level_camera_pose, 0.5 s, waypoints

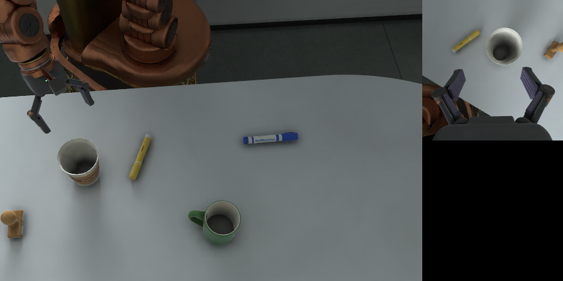R -244 907 477, 32 86 -39, -76 -2 -65, 96. Camera 1081, 6 90 43, 100 -7 0
R439727369532586461424498435096

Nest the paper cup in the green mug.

R435738365540572444419500442096
